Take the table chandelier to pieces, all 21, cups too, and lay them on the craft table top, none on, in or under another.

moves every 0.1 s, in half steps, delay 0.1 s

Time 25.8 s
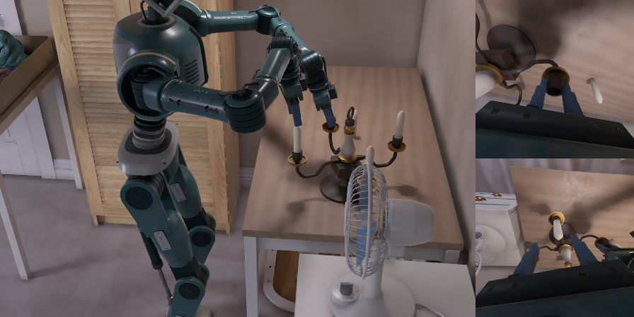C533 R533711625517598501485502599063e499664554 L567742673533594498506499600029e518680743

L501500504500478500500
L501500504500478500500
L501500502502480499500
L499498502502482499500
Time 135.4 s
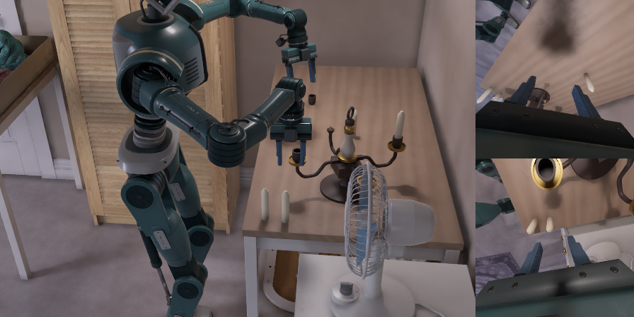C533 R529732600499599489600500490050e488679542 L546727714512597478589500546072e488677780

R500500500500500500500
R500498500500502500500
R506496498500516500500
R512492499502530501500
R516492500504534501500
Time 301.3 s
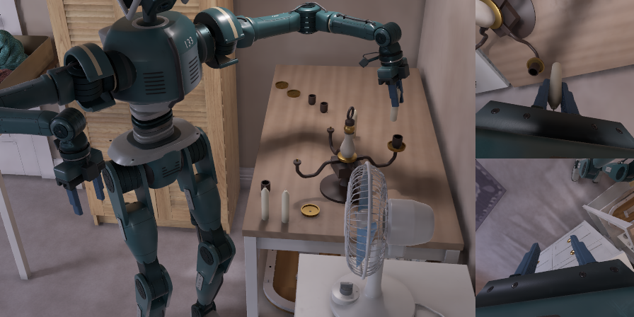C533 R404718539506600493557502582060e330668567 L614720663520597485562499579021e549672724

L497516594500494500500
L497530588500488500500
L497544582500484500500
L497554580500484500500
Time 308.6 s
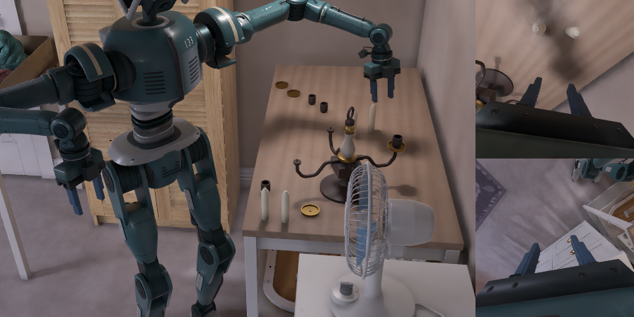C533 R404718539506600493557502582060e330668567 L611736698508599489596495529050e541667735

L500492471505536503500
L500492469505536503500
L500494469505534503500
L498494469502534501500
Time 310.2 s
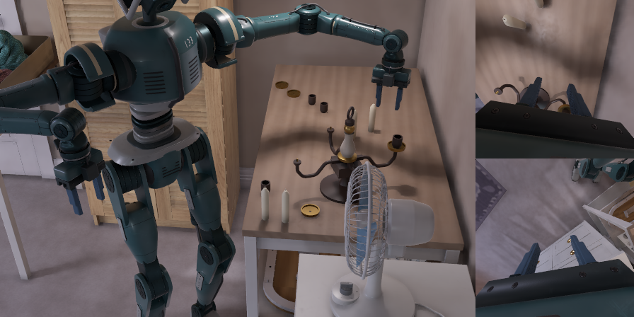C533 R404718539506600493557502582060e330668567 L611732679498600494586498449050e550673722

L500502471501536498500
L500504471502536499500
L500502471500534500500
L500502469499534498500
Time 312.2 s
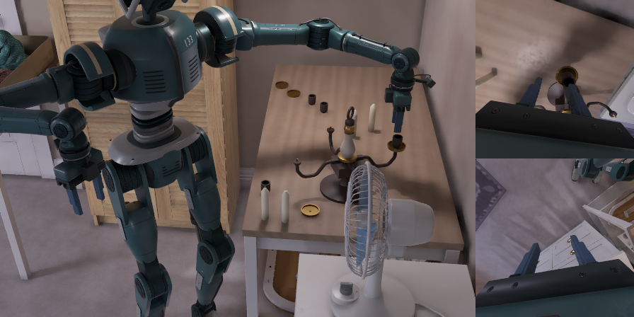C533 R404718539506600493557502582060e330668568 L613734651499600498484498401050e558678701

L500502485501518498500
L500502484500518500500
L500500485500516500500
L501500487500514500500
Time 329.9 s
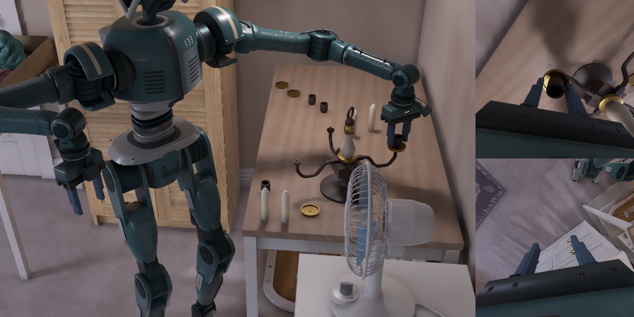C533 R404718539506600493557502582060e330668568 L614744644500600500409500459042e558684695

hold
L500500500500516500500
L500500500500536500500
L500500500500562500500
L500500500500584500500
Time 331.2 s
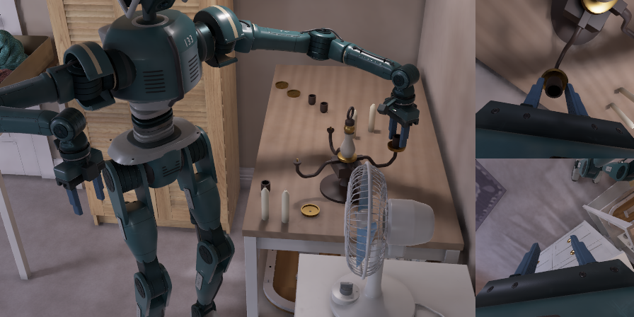C533 R404718539506600493557502582060e330667568 L613743643499600500470499595042e558684695

L500500500500606500500e502492499
L500500500500606500500e502492499
L500500500500606500500e502496499
L500500500500608500500e502498499
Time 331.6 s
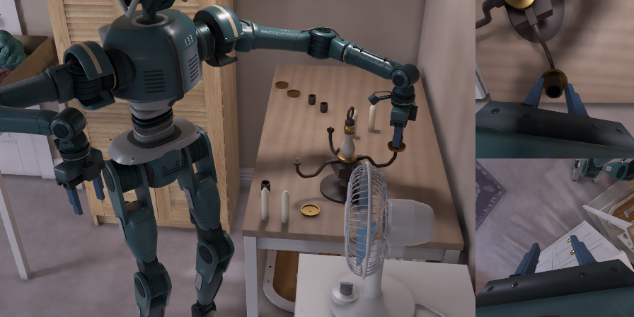C533 R404718539506600493557502582060e330667568 L612744643500600501554500584042e558683695

L500500500500608500500
L500500500500606500500
L500500500502606499500
L500500500502606499500
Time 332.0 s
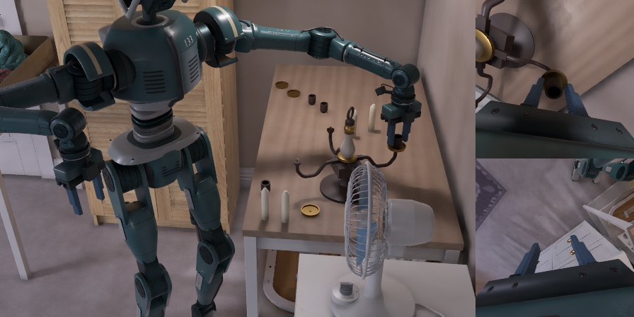C533 R404718539506600493557502582060e330668568 L612743644501600501598499521042e558683695

L498500501500604500500
L498502501500606500500
L500500500500608500500e502494499
L502500499500606500500e501492498
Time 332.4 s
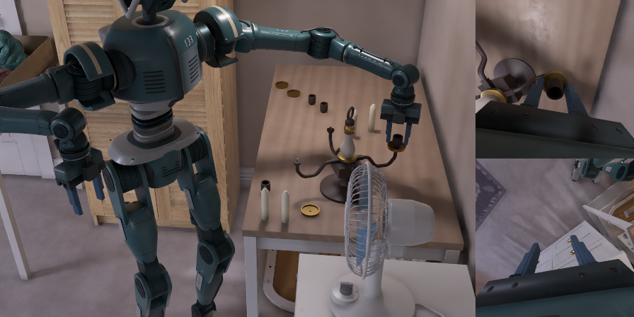C533 R404718539506600493557502582060e330668568 L612744644501600500589499455042e558683695

L502500499500608500500e500494500
L500500500500608500500
L500500500500606500500
L500500500500604500500
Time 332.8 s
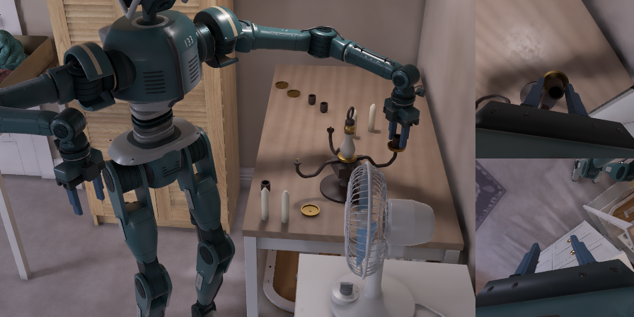C533 R404718539506600493557502582060e330668568 L613744645501600500531499405042e558682695

L500500500500594500500
L500500500500580500500
L501500502500558500500
L500500500500538500500
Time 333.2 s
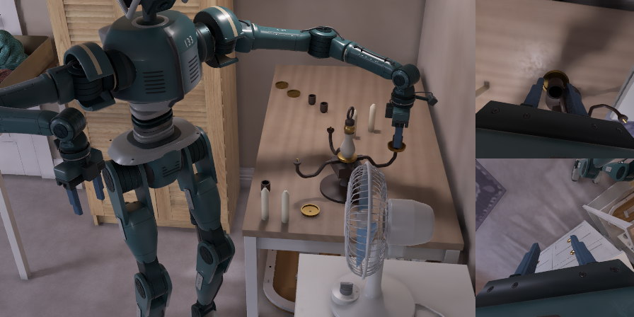C533 R404718539506600493557502582060e330668568 L613744645500600499464499407042e558682695

L500500500500518500500
hold
hold
L500500500500500500496
hold
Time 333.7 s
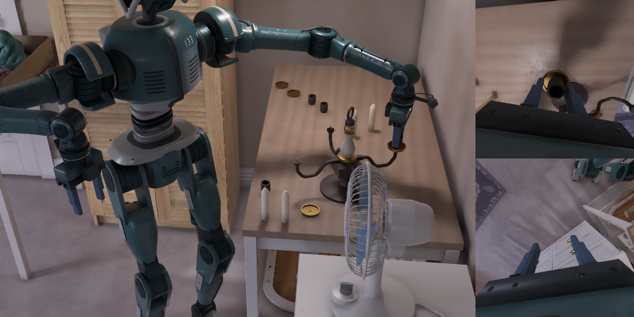C533 R404718539506600493557502582060e330668568 L613744645500600499457499410042e558682695

L500500500500500500496
L500500500500500500496
L500500500500500500496
L500500500500500500496
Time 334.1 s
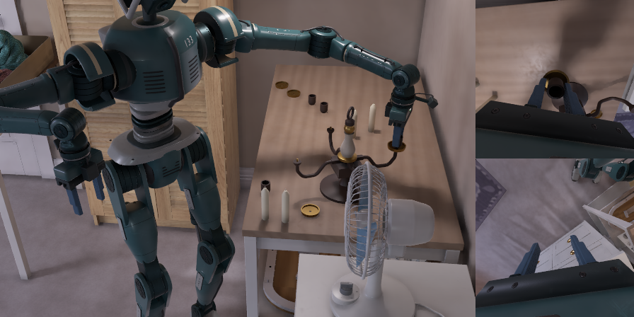C533 R404718539506600493557502582060e330668568 L613744645500600499456499410034e558682695

L501500502500500500496
L501500502500500500496
hold
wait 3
L500500500500482500500
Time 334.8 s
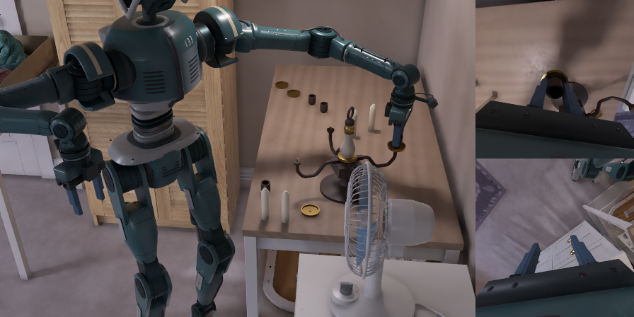C533 R404718539506600493557502582060e330668568 L613744645500600499456499410029e558682695

L502500499500462500500
L502500499500438500500
L502500499500418500500e500494500
L502500499500402500500
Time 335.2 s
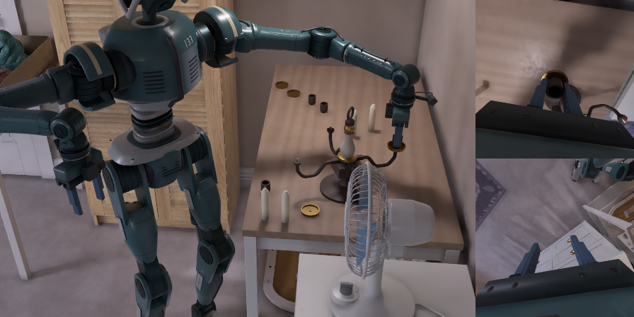C533 R404718539506600493557502582060e330668568 L613744645500600499481499402029e558682695

L500500500500396500506
L500500500499394498500
L500500500499392498500
L500500500500394500500
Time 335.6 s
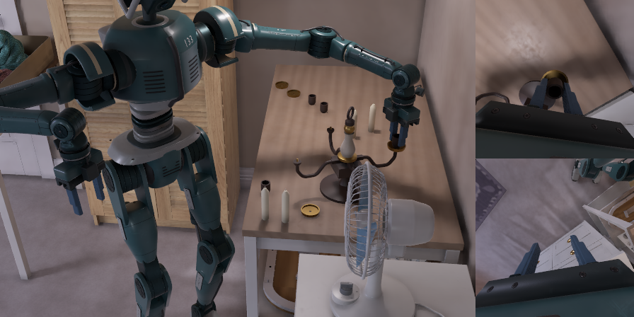C533 R404718539506600493557502582060e330668568 L612744645501600500560500420029e558682695

L502500499500394500500
L502500499499394498500e501496502
L502500499499392498500e501494504
L502502499499394498500
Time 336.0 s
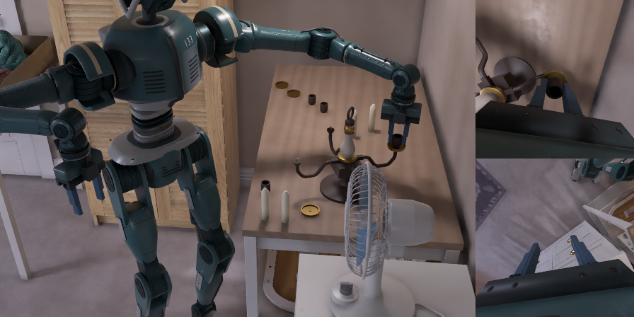C533 R404718539506600493557502582060e330668568 L612743644500600501597500476029e558682695

L502502499499394498500
L502502499499392496500
L502502499501392496500
L502502499501394498500
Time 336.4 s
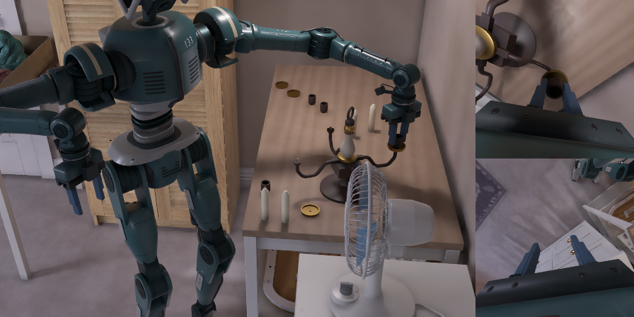C533 R404718539506600493557502582060e330668568 L612743643499600501580500560029e558683695

L502502499499394498500
L502502499499394498500e501496502
L502502501501394498500
L502502501502392499500
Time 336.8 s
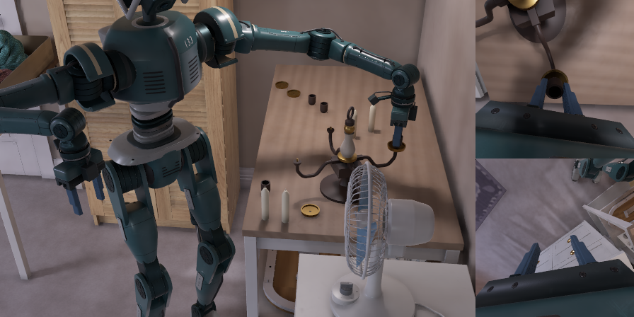C533 R404718539506600493557502582060e330668567 L612743643499600500524500597029e558683695

L502500501500394500500
L502500499499394498500
L502500499499394498500
L502500499499392498500e501498502
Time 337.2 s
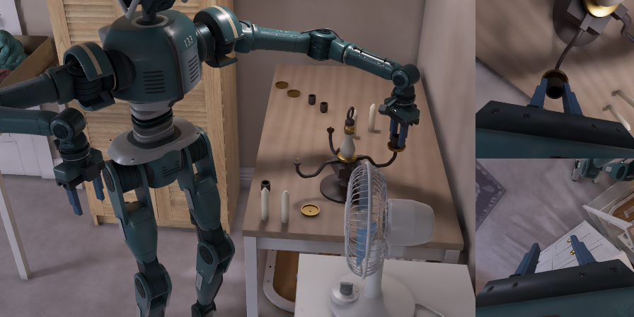C533 R404718539506600493557502582060e330668568 L613743643499600501441499580029e558684695

L502502499499392498500e501496502
L502502499498394499500
L502500499498398499500
L502502499499406498500
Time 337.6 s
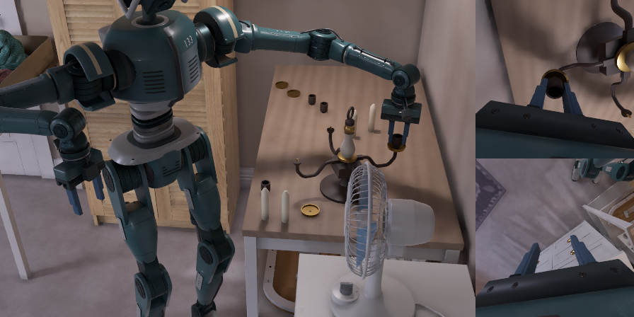C533 R404718539506600493557502582060e330668568 L614743644499600500403499524029e558684694

L502502499499420498500
L502502499499442498500
L502502499499462498500
hold
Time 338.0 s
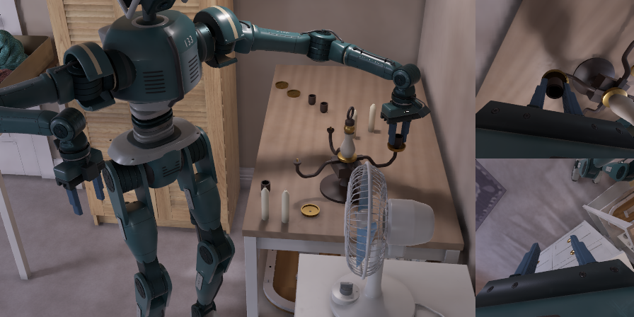C533 R404718539506600493557502582060e330668568 L613743644498600499407498464029e558685694

L502502501501494498500
hold
hold
L500500500499500498515
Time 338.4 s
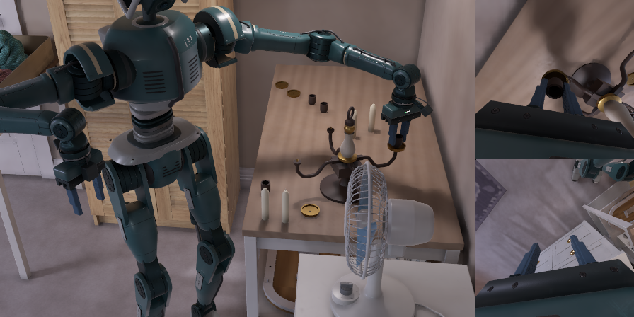C533 R404718539506600493557502582060e330668568 L613743644498600499409498459029e558685694

L500500500499500496513
hold
hold
hold
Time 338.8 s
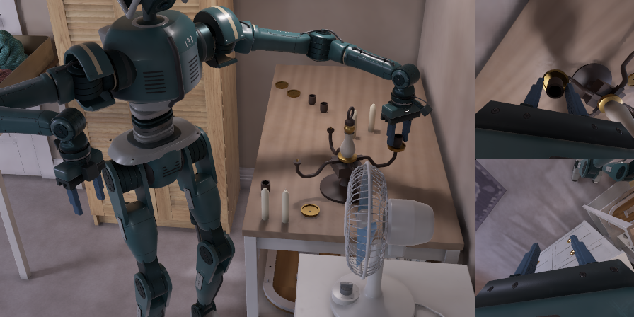C533 R404718539506600493557502582060e330668568 L614743644500600499409499459042e558685695

hold
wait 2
L500500500501518502500
L500500500501538502500
L499500498500562500500
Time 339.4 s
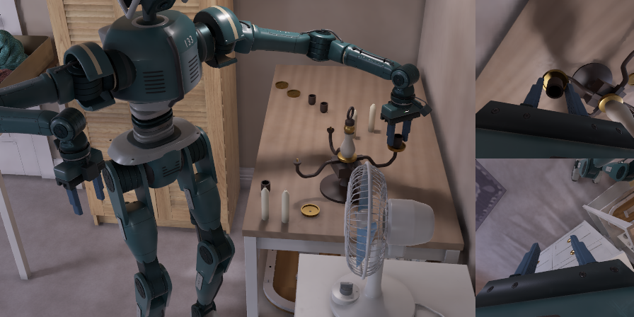C533 R404718539506600493557502582060e330668568 L614743644499600499406499467042e558685695

L499500498499584498500e501492504
L500500500500598500500
L501498502500602500500
L500500500500606500500
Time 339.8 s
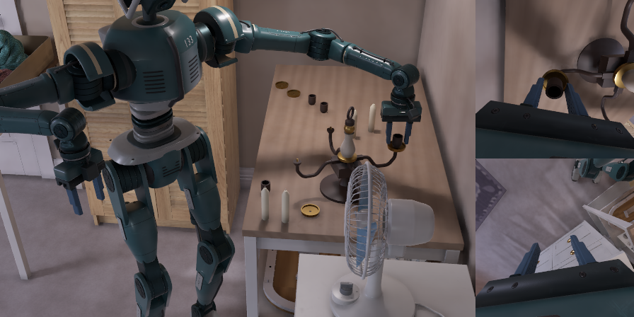C533 R404718539506600493557502582060e330668568 L614743644499600500402499519042e558684695

L500502500500606500500
L502502499500606500500
L502500501500608500500
L500498500500606500500e502492501
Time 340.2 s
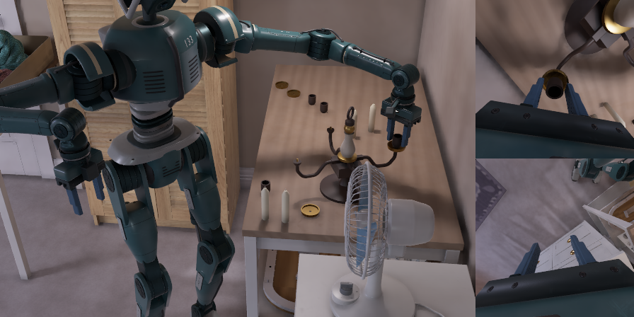C533 R404718539506600493557502582060e330668568 L613743643499600500451500587042e558684695

L498500501500606500500e502490501
L500500500500606500500
L501500502500606500500
L500500500500606500500
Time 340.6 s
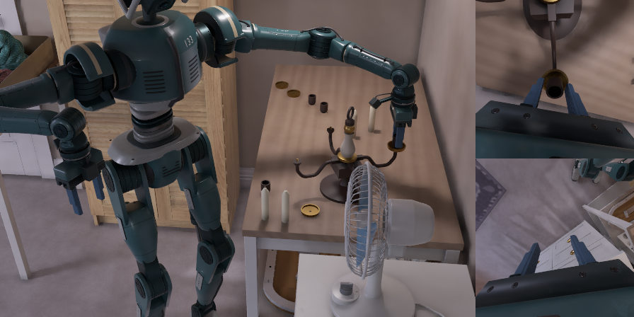C533 R404718539506600493557502582060e330668568 L613743643500600501518500598042e558683695

L500500500500608500500
L500500500500608500500
L498500501500606500500
L499500498500606500500e502492499
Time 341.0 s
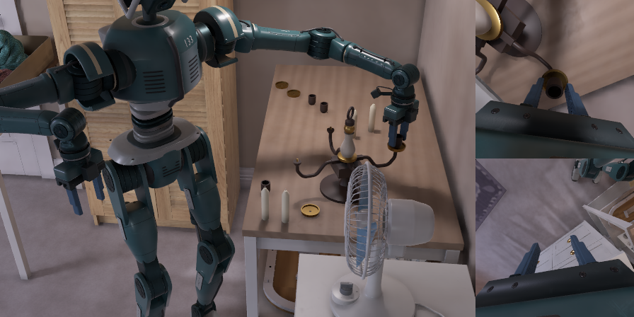C533 R404718539506600493557502582060e330668568 L612743643500600501587500549042e558683695

L500500500500606500500
L502500499500606500500
L500500500500608500500
L500502500500606500500
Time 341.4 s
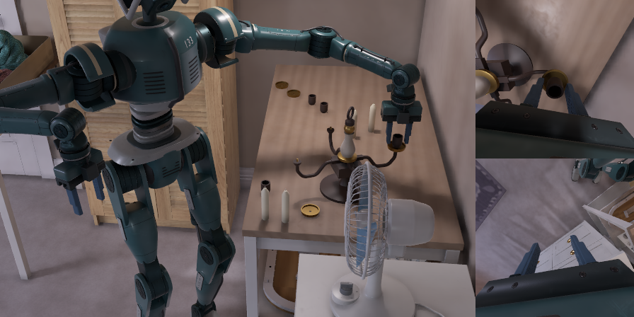C533 R404718539506600493557502582060e330668568 L612743644500600500596500473042e558682695

L500500500499604498500
L500500500499606498500
L500498500500606500500e500492500
L500500500500608500500
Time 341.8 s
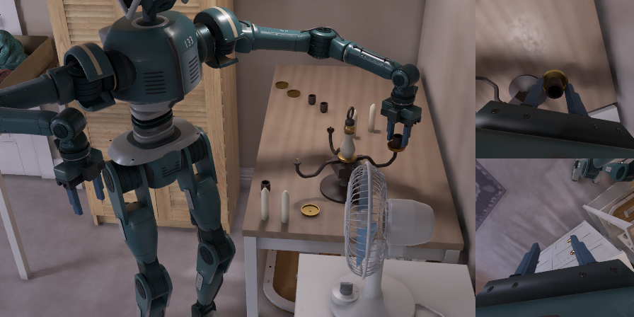C533 R404718539506600493557502582060e330668567 L612743644501600500558499418042e558682695

L499500498500604500500
L498502501500594500500
L500500500500580500500
L501500502500558500500
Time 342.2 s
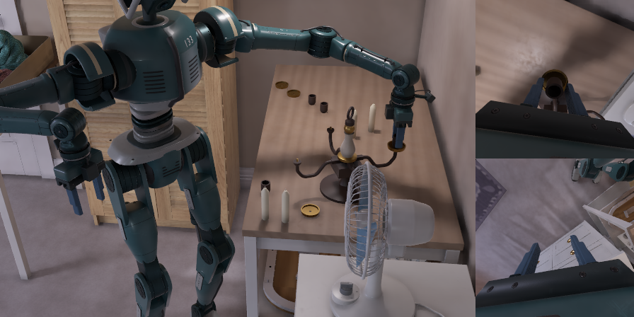C533 R404718539506600493557502582060e330668568 L613743644500600499479499402042e558682695

L500500500500538500500
L500500500500518500500
L500500500500506500500
hold
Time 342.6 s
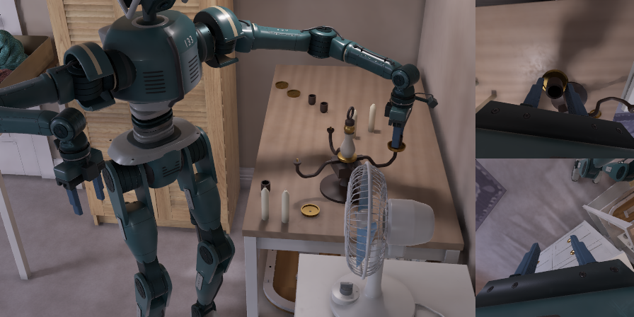C533 R404718539506600493557502582060e330668568 L613743644500600499457499410042e558682695

hold
L500500500500500500496
hold
L500500500500500500496
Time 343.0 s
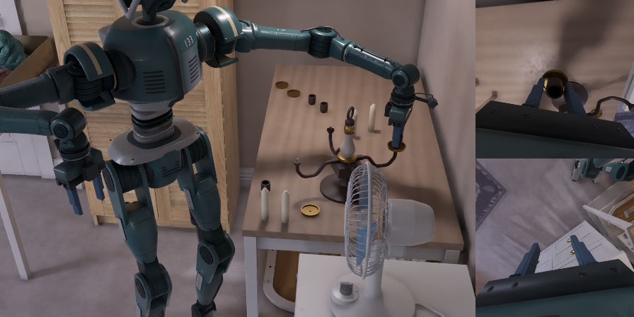C533 R404718539506600493557502582060e330668568 L613743644500600499456499410038e558682695

hold
L500500500500500500496
hold
L500500500500500500496
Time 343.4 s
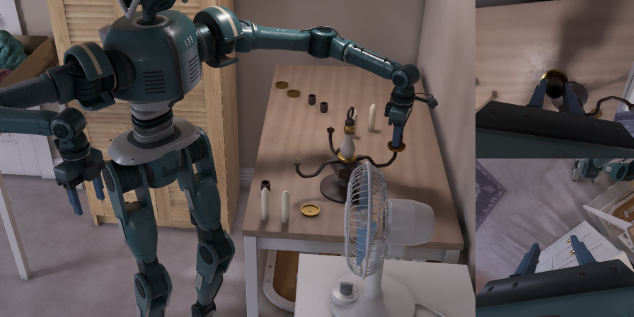C533 R404718539506600493557502582060e330668568 L613743644500600499456499410031e558682695

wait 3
L500500500500498500496
hold
hold
L500500500500484500500
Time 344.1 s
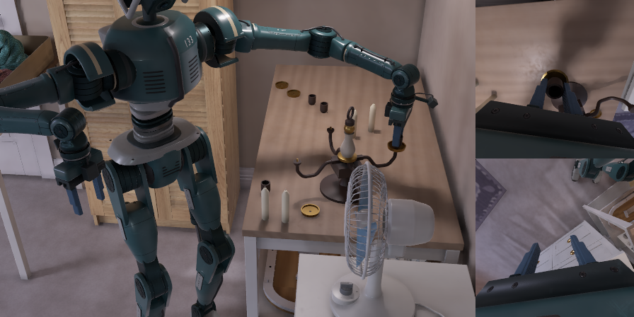C533 R404718539506600493557502582060e330668568 L613743644500600499457499410029e558682695

L500500500500464500500
L500500500500438500500
L500500500500416500500e501496502
L500500500500402500500e501494502
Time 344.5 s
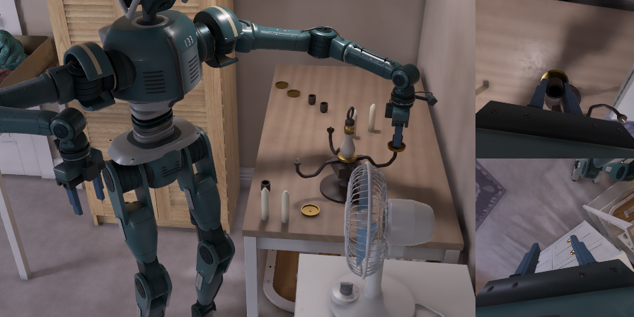C533 R404718539506600493557502582060e330668568 L613743645500600499489499401029e558682695

L500500500500396500500
L500500500500394500500
L502500499500394500500
L502500499499394498500
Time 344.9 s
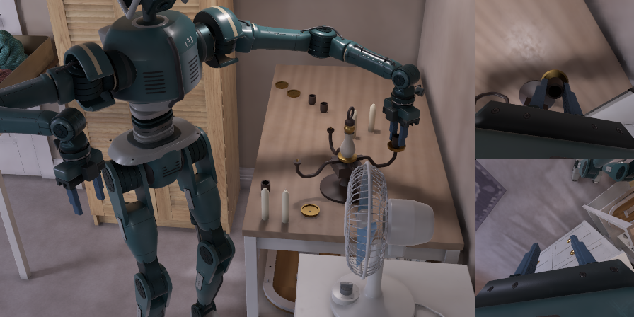C533 R404718539506600493557502582060e330668568 L612743644500600500553500415029e558682695

L502500499499394498500
L502500499499394498500
L502500499499394498500e501496502
L502500499499392498500e499494504
